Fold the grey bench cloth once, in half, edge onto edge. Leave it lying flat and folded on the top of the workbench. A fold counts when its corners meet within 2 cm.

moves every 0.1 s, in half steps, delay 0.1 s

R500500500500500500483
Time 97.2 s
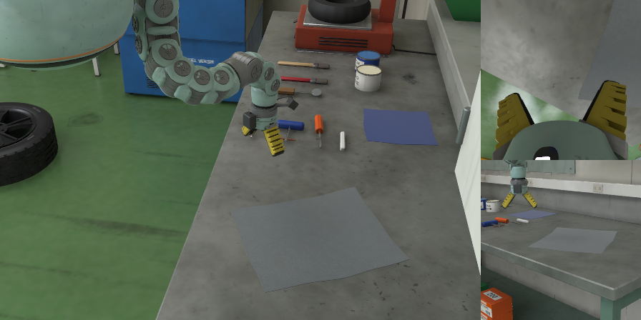C534 R518705572500600501557501418087e488648543

R502500485500518500500
R508498464500548500500
R513498450500566500500
R512498447500570500500
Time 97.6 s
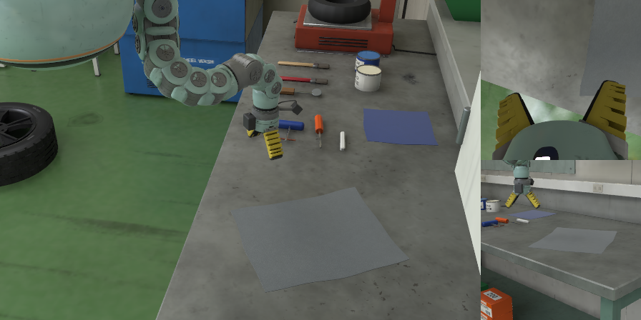C534 R519704567501600501537501407084e487648541

R512498447498572501500
R513498446498572501500
R514498448500570500500
R514498448500570500500
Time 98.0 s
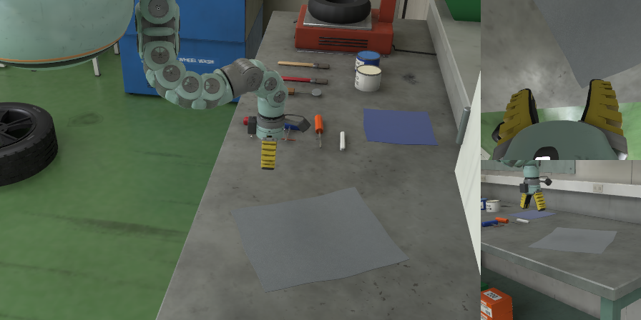C534 R522704555500600501483501401071e485649538

R514496448500570500500
R514496448498570501500e501498483
R512498447498570501500e503498482
R512498447498570499500e504498486
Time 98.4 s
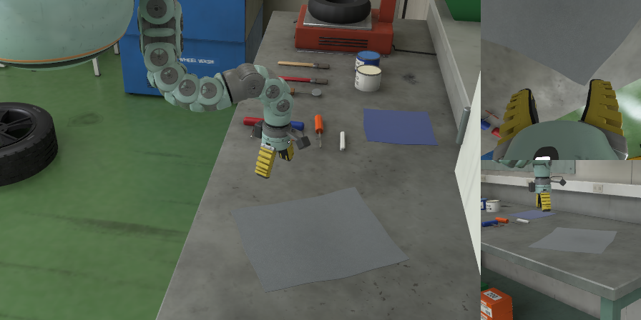C534 R525703543500600500435500424071e485650534

R514496448499572498500
R514496448500570500500
R507498460498552501500
R503498482498522501500
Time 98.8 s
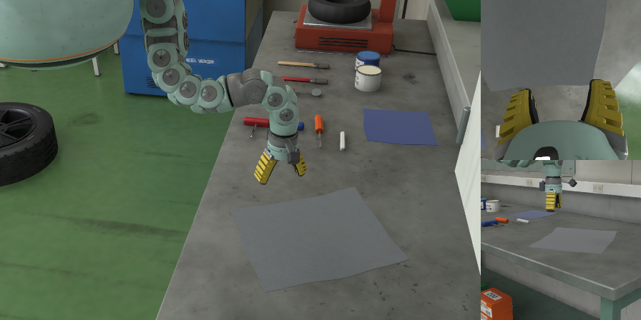C534 R528703532500600501406500467071e486650531

R501500498
hold
hold
R500504500e498506499
R500518500e499518498
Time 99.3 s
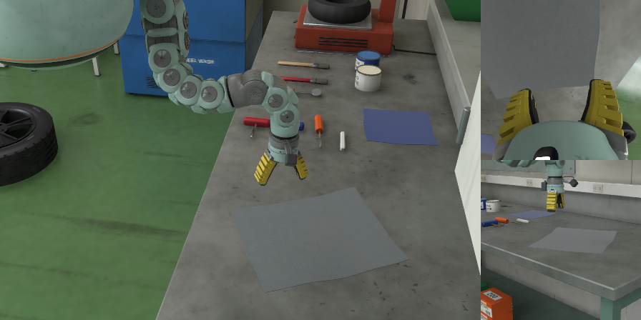C534 R528703531500600500404500472071e487650531

R500534500e500534500
R500546500e499544502
R500554500e499546502
R500548500e498542501
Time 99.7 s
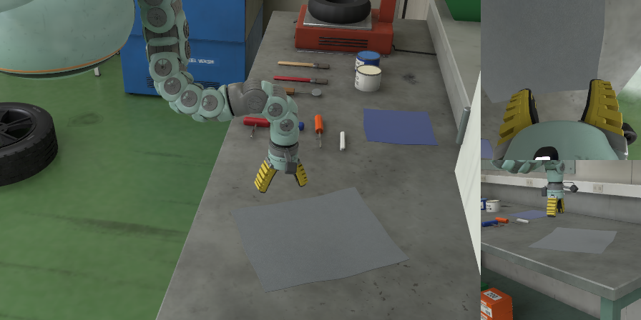C534 R528710531500600500404500471071e487656531

R500538500e498540499
R500538500e498542499
R500534500e499540498
R500520500e499526498
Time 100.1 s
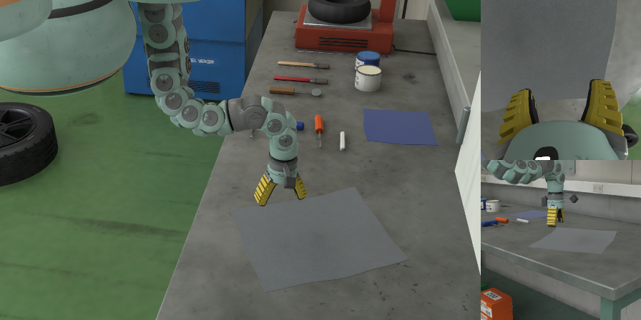C534 R528720531500600500404500471071e487666531

hold
hold
hold
hold
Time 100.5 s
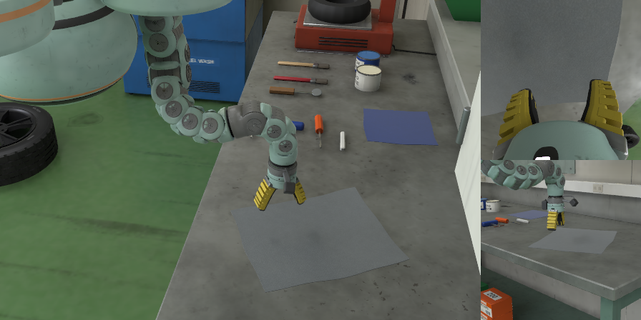C534 R528722531500600500404500472071e487669531

hold
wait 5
R502518506
R504538513500502500500
R503546516
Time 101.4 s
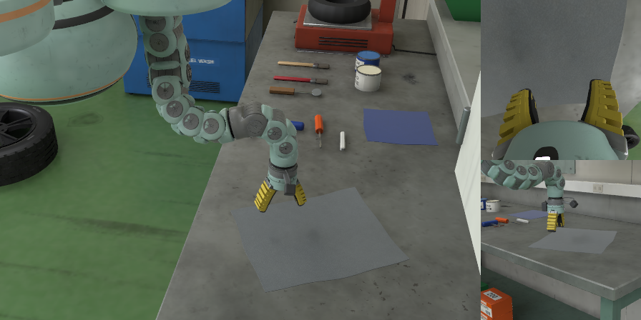C534 R528725532499600500404499471071e487670532

R504544515
R503542510499500498500
R501536504
R500520500
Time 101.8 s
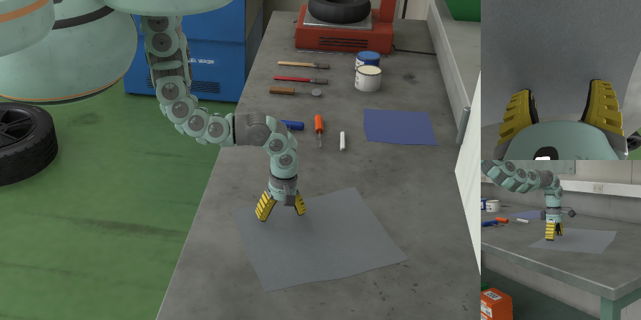C534 R529735535499600500404499472071e489673535

R500506500
hold
hold
R500506500
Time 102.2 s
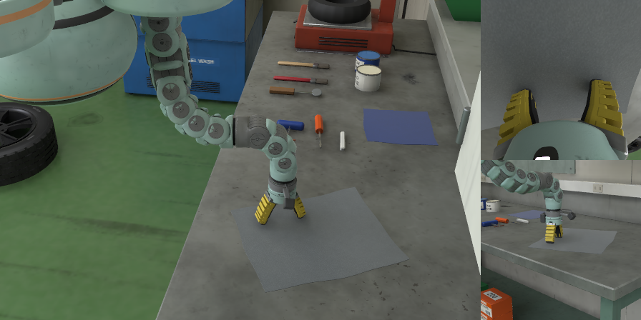C534 R529736535500600500404500472071e489674536

R500512500
R500508500
hold
hold
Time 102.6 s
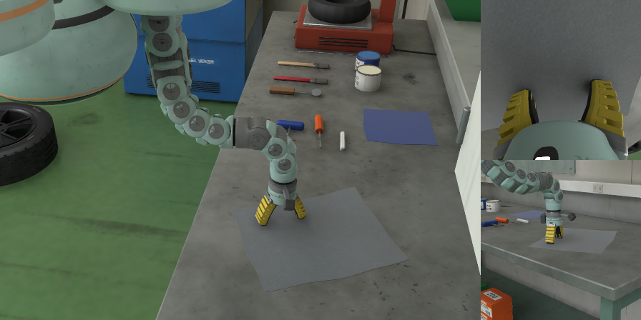C534 R529737535501600500404501472072e489675536

R479506485
R459508474
R449508467
R447508468501500502500
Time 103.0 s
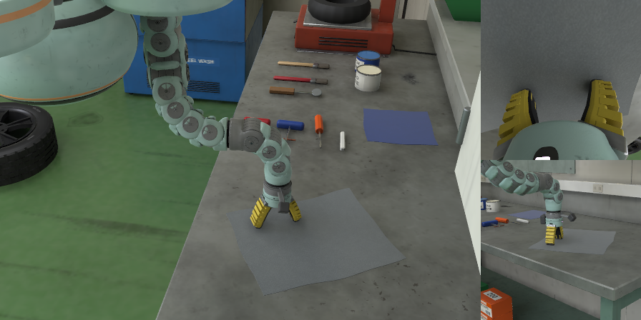C534 R525737531501600500404501472072e485675534

R447508468
R447508468
R447508468
R447508468
